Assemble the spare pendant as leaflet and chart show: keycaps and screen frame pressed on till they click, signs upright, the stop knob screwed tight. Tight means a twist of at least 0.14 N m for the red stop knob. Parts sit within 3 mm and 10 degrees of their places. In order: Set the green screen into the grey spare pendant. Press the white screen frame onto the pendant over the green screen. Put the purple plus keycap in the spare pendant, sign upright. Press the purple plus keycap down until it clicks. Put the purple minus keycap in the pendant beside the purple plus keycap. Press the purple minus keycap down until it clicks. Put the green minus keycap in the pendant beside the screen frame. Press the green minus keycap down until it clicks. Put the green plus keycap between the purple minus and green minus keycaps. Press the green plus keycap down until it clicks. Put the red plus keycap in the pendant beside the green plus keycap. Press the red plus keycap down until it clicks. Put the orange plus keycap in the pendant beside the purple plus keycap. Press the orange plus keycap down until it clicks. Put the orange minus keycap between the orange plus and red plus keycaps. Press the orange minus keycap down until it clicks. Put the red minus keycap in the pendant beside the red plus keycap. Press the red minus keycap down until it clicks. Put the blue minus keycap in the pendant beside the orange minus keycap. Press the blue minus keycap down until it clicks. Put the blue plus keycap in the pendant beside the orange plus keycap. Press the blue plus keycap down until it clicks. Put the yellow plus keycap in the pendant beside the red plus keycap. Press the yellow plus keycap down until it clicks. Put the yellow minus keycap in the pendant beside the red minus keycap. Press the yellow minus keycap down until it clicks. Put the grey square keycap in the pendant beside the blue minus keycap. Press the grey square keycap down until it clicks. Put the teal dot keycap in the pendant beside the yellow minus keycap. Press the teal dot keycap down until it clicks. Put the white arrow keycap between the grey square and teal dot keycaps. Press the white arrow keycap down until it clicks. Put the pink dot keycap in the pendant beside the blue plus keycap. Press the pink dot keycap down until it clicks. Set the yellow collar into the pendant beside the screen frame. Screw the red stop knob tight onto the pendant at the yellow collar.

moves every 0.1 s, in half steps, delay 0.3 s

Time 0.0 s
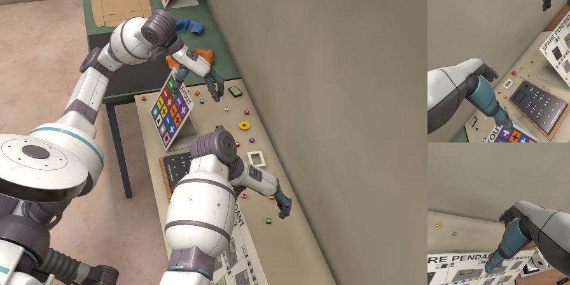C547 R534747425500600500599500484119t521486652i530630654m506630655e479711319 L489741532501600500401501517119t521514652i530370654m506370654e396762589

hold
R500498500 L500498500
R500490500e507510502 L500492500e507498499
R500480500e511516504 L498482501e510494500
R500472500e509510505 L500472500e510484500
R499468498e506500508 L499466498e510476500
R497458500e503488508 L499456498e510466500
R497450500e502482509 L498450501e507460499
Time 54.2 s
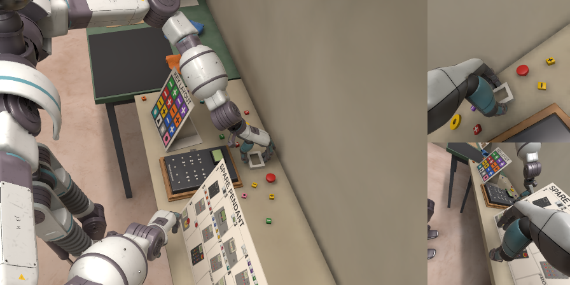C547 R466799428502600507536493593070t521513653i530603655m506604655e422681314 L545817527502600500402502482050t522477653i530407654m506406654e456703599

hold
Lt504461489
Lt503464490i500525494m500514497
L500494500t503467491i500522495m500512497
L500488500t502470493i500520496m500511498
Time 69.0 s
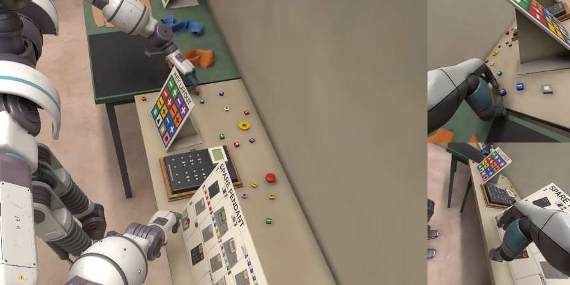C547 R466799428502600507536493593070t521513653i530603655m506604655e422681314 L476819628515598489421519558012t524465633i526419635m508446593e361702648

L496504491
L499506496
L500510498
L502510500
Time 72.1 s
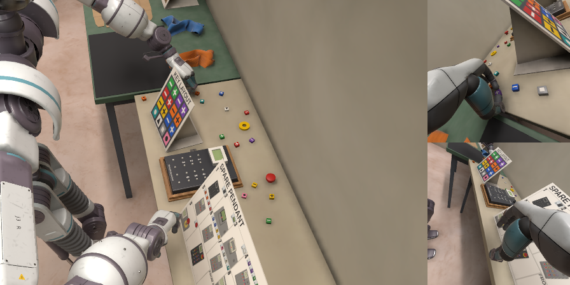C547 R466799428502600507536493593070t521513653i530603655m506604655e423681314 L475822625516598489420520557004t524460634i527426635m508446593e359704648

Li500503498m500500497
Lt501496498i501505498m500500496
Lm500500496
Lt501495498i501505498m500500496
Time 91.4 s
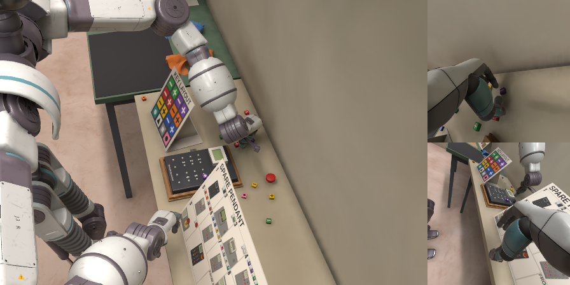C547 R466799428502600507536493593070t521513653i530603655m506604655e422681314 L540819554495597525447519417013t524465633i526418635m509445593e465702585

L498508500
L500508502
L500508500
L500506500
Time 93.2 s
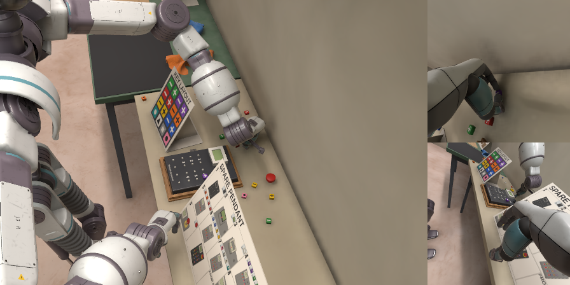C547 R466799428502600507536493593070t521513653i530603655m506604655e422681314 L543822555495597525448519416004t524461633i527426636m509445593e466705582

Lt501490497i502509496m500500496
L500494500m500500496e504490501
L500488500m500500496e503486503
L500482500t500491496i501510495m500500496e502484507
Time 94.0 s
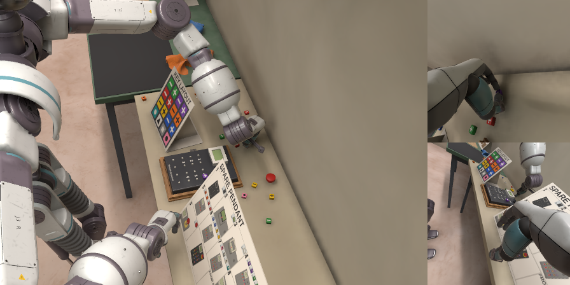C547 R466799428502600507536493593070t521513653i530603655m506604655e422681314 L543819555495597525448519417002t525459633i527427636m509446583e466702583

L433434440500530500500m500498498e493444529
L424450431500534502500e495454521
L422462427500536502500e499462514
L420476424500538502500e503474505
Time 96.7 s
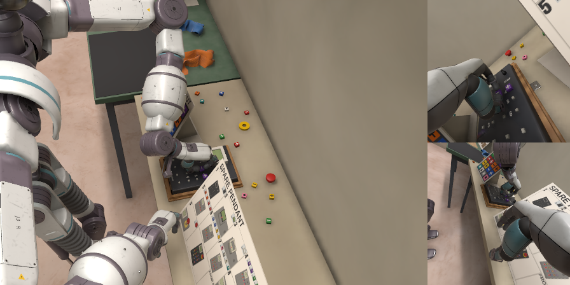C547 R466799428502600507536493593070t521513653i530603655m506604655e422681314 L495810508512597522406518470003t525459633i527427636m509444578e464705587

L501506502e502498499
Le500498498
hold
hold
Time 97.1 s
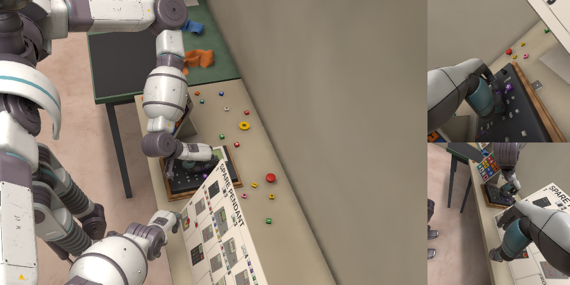C547 R466799428502600507536493593070t521513653i530603655m506604655e422681314 L496812510512597523407519470003t525459633i527427636m509444578e463705587

hold
L500502500
L502502500
hold
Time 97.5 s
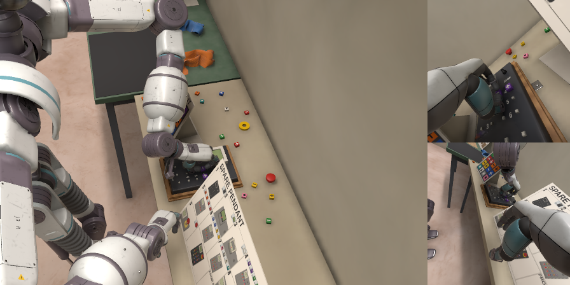C547 R466799428502600507536493593070t521513653i530603655m506604655e422681314 L496812510512597523407519470003t524459633i527427636m509444578e463705587

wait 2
L500502502t500493497i501508496
Lt500498499i501503499
Lt500501500i500499500
hold
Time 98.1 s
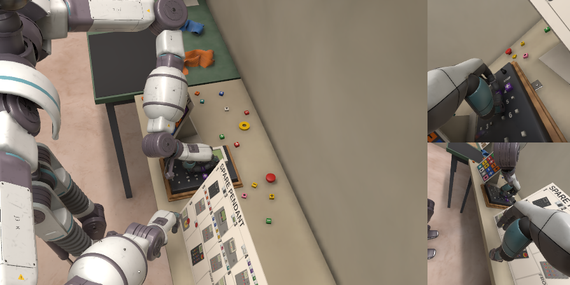C547 R466799428502600507536493593070t521513653i530603655m506604655e422681314 L496812510512597523406519470003t524459633i527427636m509444578e463705587

L500498500t500502500i500499500
L500494500i500499500
L500490500t500504500i499497500
L502486500496500499500t500505500i499494499m500501504
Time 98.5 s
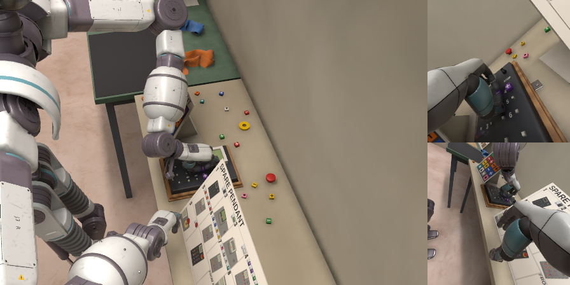C547 R466799428502600507536493593070t521513653i530603655m506604655e422681314 L496812510512597523407519470004t524460633i527426636m509444578e463705587

L506484501494500499500t500503500m500502509
L515490506487500495500t500501500m500502509e490488524
L520498509481500493500t500499500m500501509
L522502512479500493500m500500506
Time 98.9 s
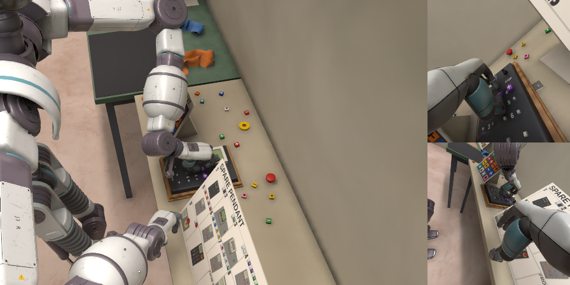C547 R466799428502600507536493593070t521513653i530603655m506604655e422681314 L496810510512597522407519469010t524464633i526422635m509445580e463703589

L518502509481500493500
L511508507m500499502
L503514503
L500518500m500500501
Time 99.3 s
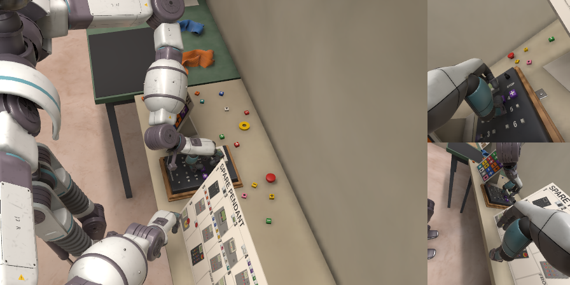C547 R466799428502600507536493593070t521513653i530603655m506604655e422681314 L500809511516598510407519467010t524464633i526420635m509446591e459703596

L500518500e501508494
L502518500e503506495
Lt501502503e503506497
L503514503
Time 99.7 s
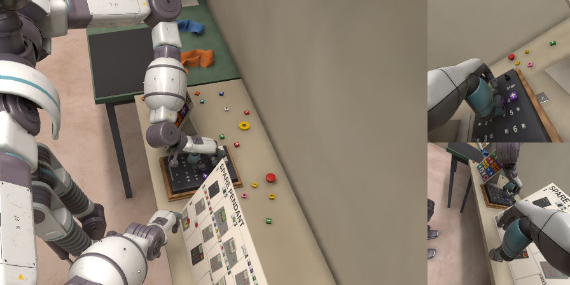C547 R465799428502600507536493593070t521513653i530603655m506604655e422681314 L501811511518598507408519467009t523463631i526420635m509446593e458704596

Lt502503504
L503512503t502504505
L503500503
L503488503t502504505
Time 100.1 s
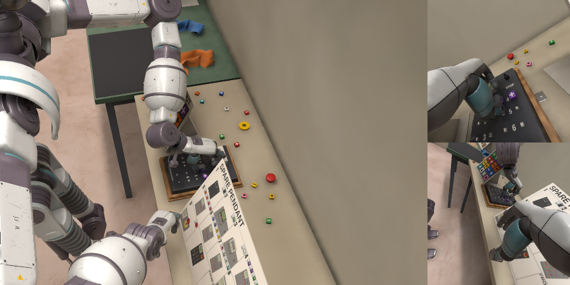C547 R465799428502600507536493593070t521513653i530603655m506604655e422681315 L501811511517598506407518467008t523462631i526420635m509446593e458704596

L502488500t502504504
L500492500500500498500
Lt500499498
Lt499498497
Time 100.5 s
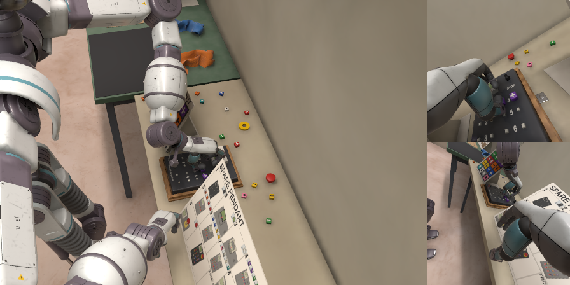C547 R466799428502600507536493593070t521513653i530603655m506604655e423681314 L501810511517598507408518467011t525465635i526420635m509446593e458703597

hold
Lt499499499e488518507
Le472542520
L500502500e461556525
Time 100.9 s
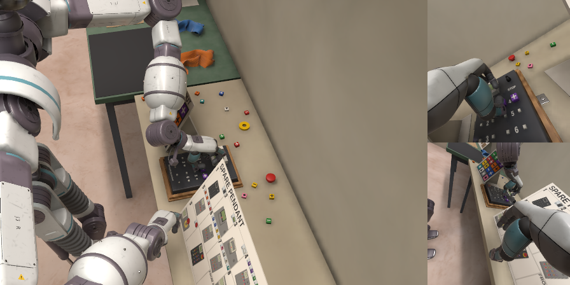C547 R466799428502600507536493593070t521513653i530603655m506604655e422681314 L501809511518598507408519467011t525464634i526420635m509446593e458703597

Le457558524
Le457556522
Le456558520
Le461552515
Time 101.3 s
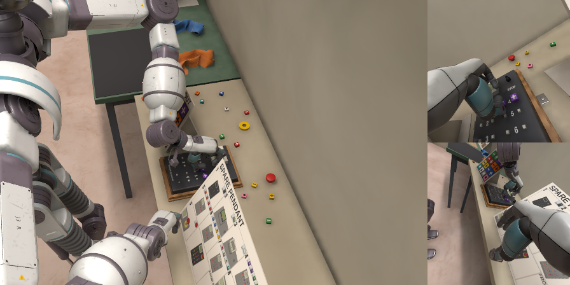C547 R466799428502600507536493593070t521513653i530603655m506604655e423681314 L501809511517598507408519467010t524464633i526420635m509446593e453710600

hold
hold
hold
L501490496t500501500i500499500
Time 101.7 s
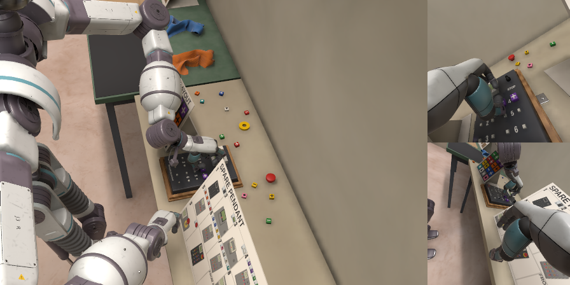C547 R466799428502600507536493593070t521513653i530603655m506604655e422681314 L501809511517598507408519467010t524464633i526420635m509446593e444722605

L506476493498504500500
L523448481498512501500
L541426467497520503500e524448504
L559412455494528507500e533430500
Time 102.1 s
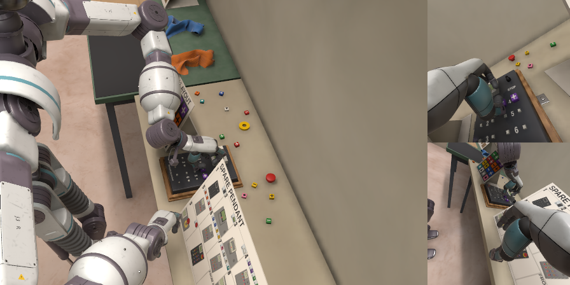C547 R466799428502600507536493593070t521513653i530603655m506604655e422681314 L501808511518598507408519467011t524464633i526420635m509446593e444721605

L567416449494534509500e533424498
L574418444493538511500e532422496
L578420445493542511500e533418492
L579426450495548513500e532414489
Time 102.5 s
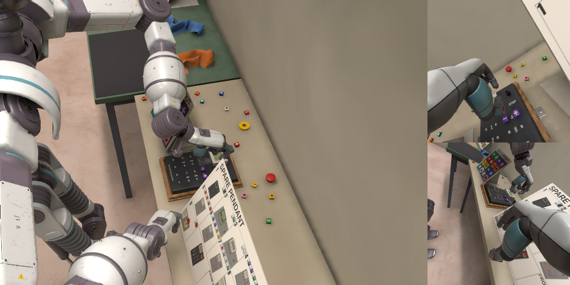C547 R466799428502600507536493593070t521513653i530603655m506604655e422681314 L510793504516599502403516481012t524465633i526419635m509446593e450708605

L577440455496556516500e533412484
L570460468500562516500
L563488481505568514500
L549522486506570508500
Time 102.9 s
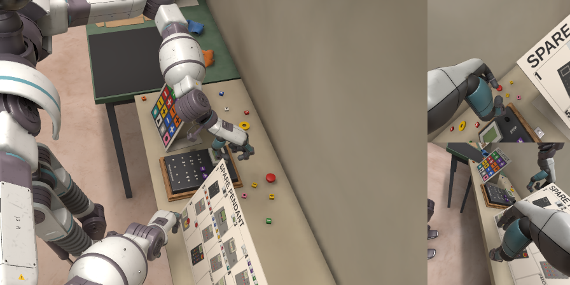C547 R466799428502600507536493593070t521513653i530603655m506604655e422681314 L525778492507600496401507512012t524465633i526419635m509446593e457691602

L540548487506568501500e534456449
L531562483503562495500e535474445
L530558479502554490500e529500450
L523564475501548490500e521536458
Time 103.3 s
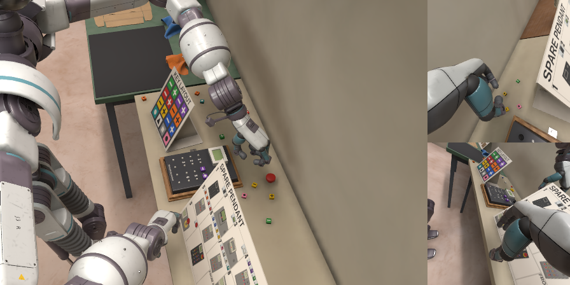C547 R466799428502600507536493593070t521513653i530603655m506604655e422681314 L536778488497600500418497557012t524465633i526419635m509446593e464679593

L524558471497544489500
L526552469495542488500e496600483
L523556465492542490500e483640485
L523560465492542490500e480648474
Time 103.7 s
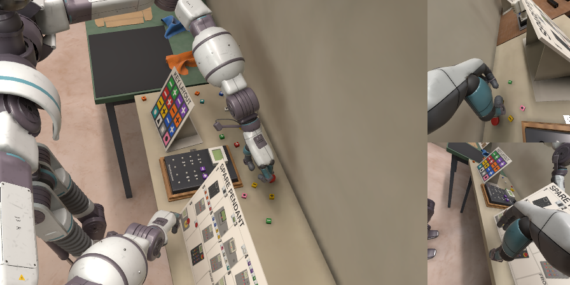C547 R466799428502600507536493593070t521513653i530603655m506604655e422681314 L542790483504600502445500583012t524465633i526419635m509446593e469683584

L528556462491542487500
L532562454491544487500
L534568449489548487500e486620402
L531566452489544487500e487604387
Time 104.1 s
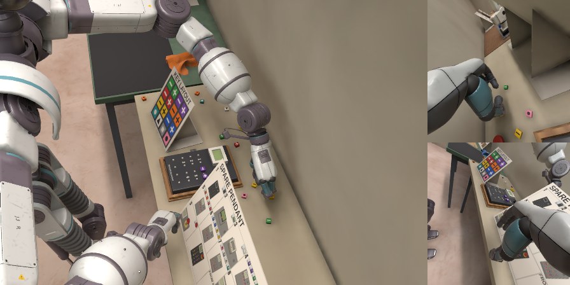C547 R466799428502600507536493593070t521513653i530603655m506604655e422681314 L548801476510599495472507596012t524465633i526419635m509446593e466711578

L524560461490536491500e495572389
L517544473493524494500e502536412
L508528485497512495500
L503512495499504496500
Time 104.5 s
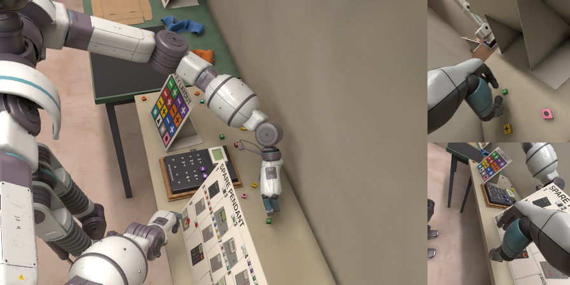C547 R466799428502600507536493593070t521513653i530603655m506604655e422681314 L554814466514597483504517599012t524465633i526419635m509446593e464731557

L502502500
hold
L502500500502500500500
hold
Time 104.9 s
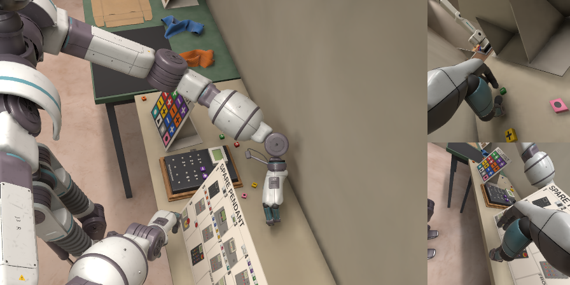C547 R466799428502600507536493593070t521513653i530603655m506604655e422681314 L556819463515597479513519597012t524465633i526419635m509446593e464734550

hold
hold
hold
hold
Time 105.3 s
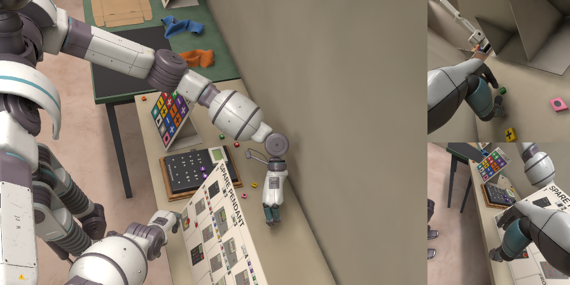C547 R466799428502600507536493593070t521513653i530603655m506604655e422681314 L556819463515597479513519597012t524465633i526419635m509446593e464734549

L498502500
L495502497
L493502494
L493502494
L493502494
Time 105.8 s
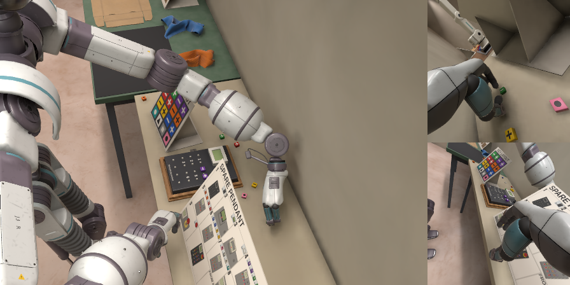C547 R466799428502600507536493593070t521513653i530603655m506604655e422681314 L556819463515597479513519597012t524465633i526419635m509446593e464734550

L491502494
L493502494
L493502496
L493504496
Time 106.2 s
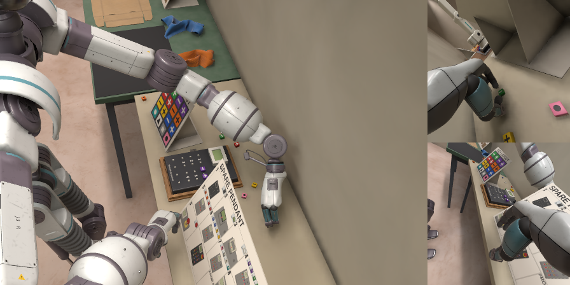C547 R466799428502600507536493593070t521513653i530603655m506604655e422681314 L555820461515597479513519597012t524465633i526419635m509446593e463734550

L497508497
L499510498
L500510498
L500510500
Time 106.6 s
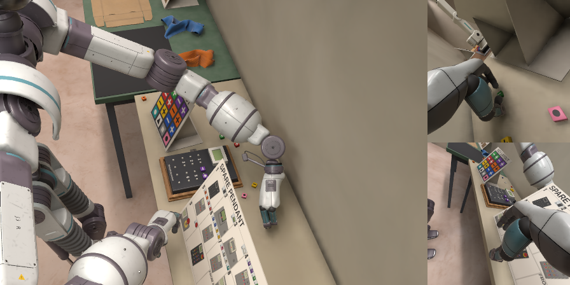C547 R466799428502600507536493593070t521513653i530603655m506604655e422681314 L553820460515597479513519597012t524465633i526419635m509446593e463735551

L500510500
L500510500
L500498500
Lt500501501
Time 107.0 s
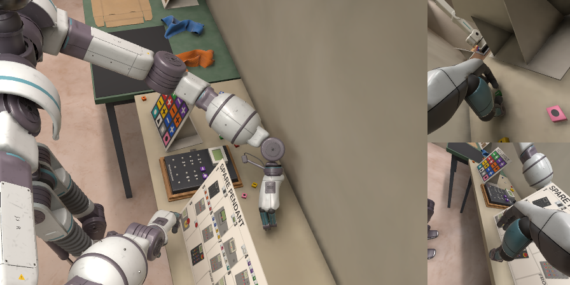C547 R466799428502600507536493593070t521513653i530603655m506604655e422681314 L553822460515597479513519597012t524465633i526419635m509446593e463736549

hold
L500498500
hold
hold
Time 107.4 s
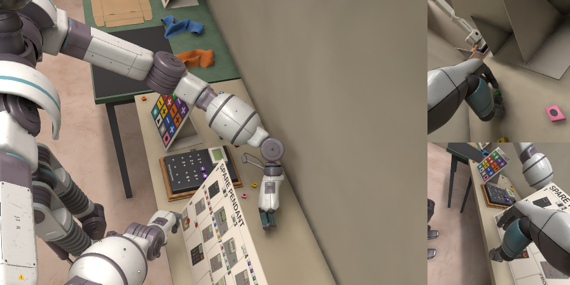C547 R466799428502600507536493593070t521513653i530603655m506604655e422681314 L553822460515597480513519597012t524465633i526419635m509446593e463736549

L500498500
hold
hold
hold
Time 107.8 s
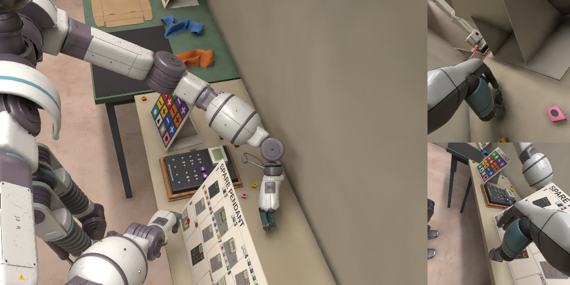C547 R466799428502600507536493593070t521513653i530603655m506604655e422681314 L553822460515597479513519597012t524465633i526419635m509446593e463736550

L500502500t500498500i500501500
L500504500t500495500i500505500
hold
Li501505500
Li501505500
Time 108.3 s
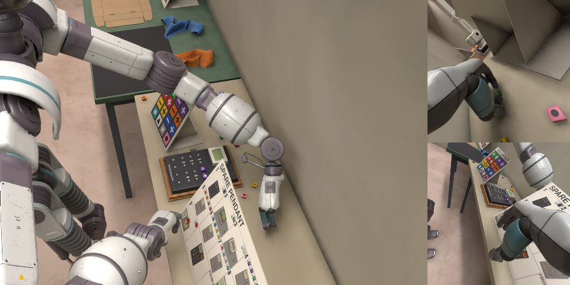C547 R466799428502600507536493593070t521513653i530603655m506604655e422681314 L553822460515597479513519597011t524464633i526419635m509446593e462736550

Lt500499500i501505500
Lt500498500i500505500
Lt500500499i500501499
Lt501496497i501503497m500500497
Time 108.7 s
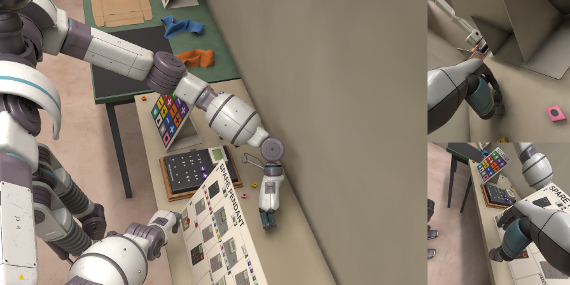C547 R466799428502600507536493593070t521513653i530603655m506604655e422681314 L553822460515597479513519597004t524460633i527426635m509446593e462736549

Lt501492496i501507496m500501496
Lt501491496
Lt501490496i501509496m500500496
Lm500500496
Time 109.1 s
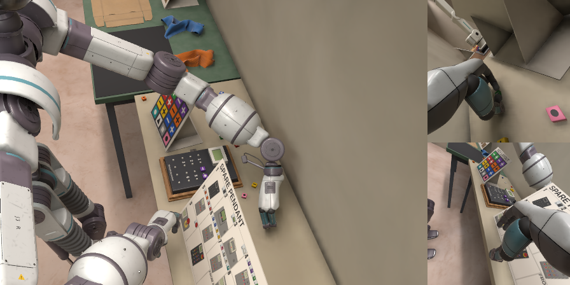C547 R466799428502600507536493593070t521513653i530603655m506604655e422681314 L553822460515597479513519597003t524460633i527427634m509446591e462736550

L500494500m500500496
L500488500m500500496
L500480502500498498500
L497476505502496499500m500500496
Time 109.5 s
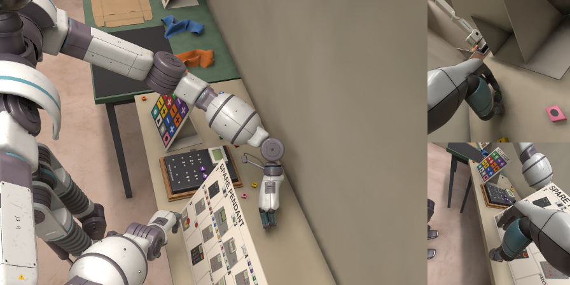C547 R466799428502600507536493593070t521513653i530603655m506604655e422681314 L553822460515597479513519597002t524460633i527427635m509446586e463736550

L487462517507484498500
L478448531509470496500m500499497e497450611
L469450542509464496500e501424618
L465464541509466498500e507414595
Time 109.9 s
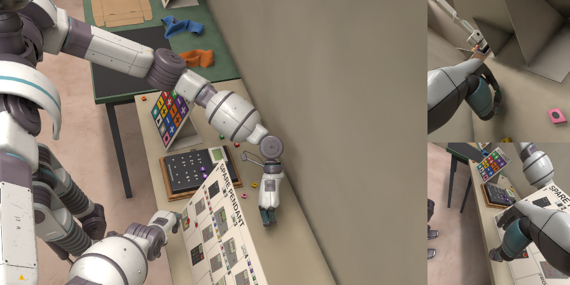C547 R466799428502600507536493593070t521513653i530603655m506604655e422681314 L553818461516597481511517598002t524460633i527427635m509446582e462733558

L466478537509466498500m500499499e507420572
L466482535508468500500e499440562
L464476536506468501500e483472560
L461478540504466501500e466504560
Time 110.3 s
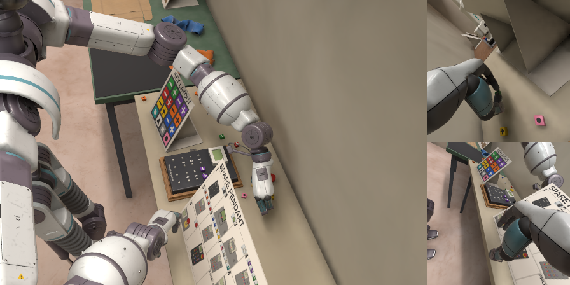C547 R465799429502600507536493593070t521513653i530603655m506604655e422681315 L547809469522597493487510599003t524460633i527427635m509445580e464717578

L461476542504464499500e459520558
L454472550504456499500
L446470559504448501500
L438472567504442501500
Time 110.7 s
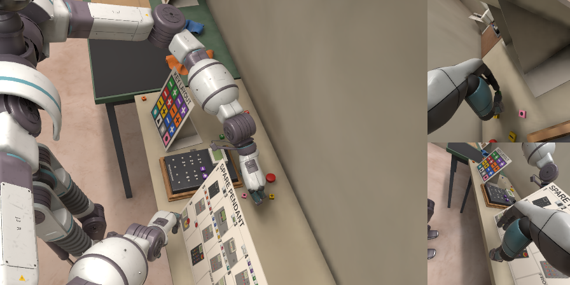C547 R466799428502600507536493593070t521513653i530603655m506604655e422681314 L539805477523597503463506593003t524460633i527427635m509444579e458715590

L435472570502440500500
L432478572500440498500
L431486571499440498500e430544540
L429498571497440495500e432542532
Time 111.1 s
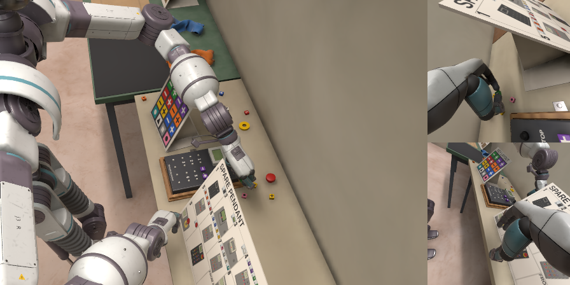C547 R466799428502600507536493593070t521513653i530603655m506604655e422681314 L528799490519597513432504573003t524460633i527427635m509444579e444725603

L429506571497440495500e432544526
L427520570497442495500e431550520
L429528569498442493500e431552513
L430538567498444491500e432552508
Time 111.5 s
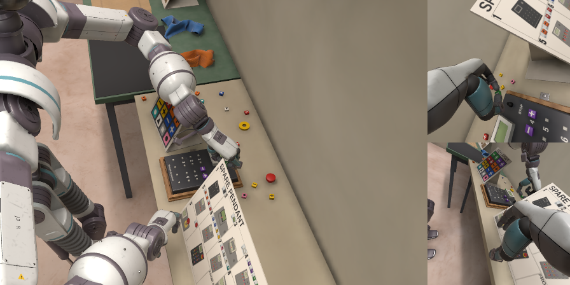C547 R466799428502600507536493593070t521513653i530603655m506604655e422681314 L515796503516597516410507543003t524460633i527428635m509444579e432732609

L432542563499446489500e435550502
L441548553500454492500e445544497
L457548541502466492500e459536492
L476536523503480497500
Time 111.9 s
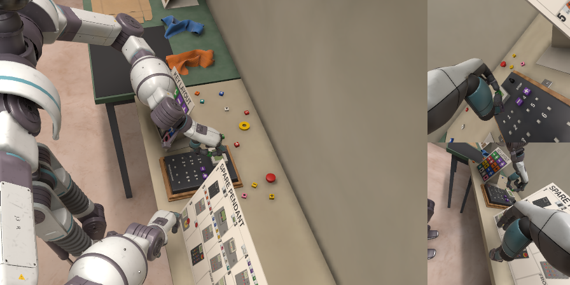C547 R466799428502600507536493593070t521513653i530603655m506604655e422681314 L499801519514597518401514499003t524460633i527428635m509444579e414744614

L487528509502490500500
L498514501i502508496
L500506502502500500500t502494498i501505498m500500499
Lt501495499i500504499
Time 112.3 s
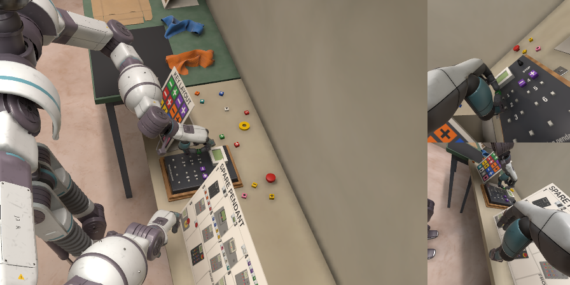C547 R466799428502600507536493593070t521513653i530603655m506604655e422681314 L492808527515597520404519479003t524460633i527428635m509444579e407748614

L498500500502500500500i500504499
hold
Lt501496498
hold
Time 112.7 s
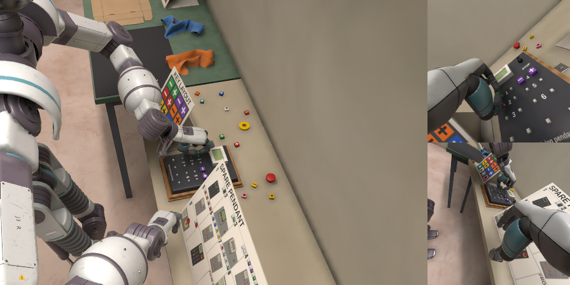C547 R466799428502600507536493593070t521513653i530603655m506604655e422681314 L491810527514597521404519478003t524460633i527427635m509444578e407749613

hold
Lt501494498i501506498
hold
Lt501494497i501506497
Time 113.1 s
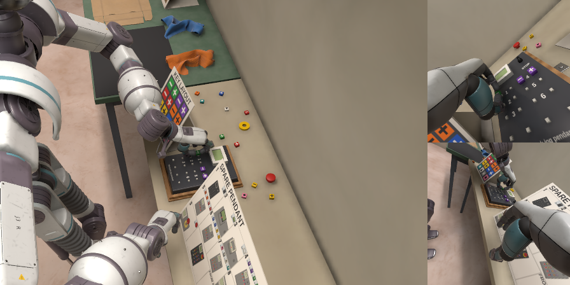C547 R466799428502600507536493593070t521513653i530603655m506604655e422681314 L491810527514597522404519477003t524460634i527427636m509444578e407749613

Lt501493497
hold
Li501506497
L499500496500492500500
L496500491500482500500
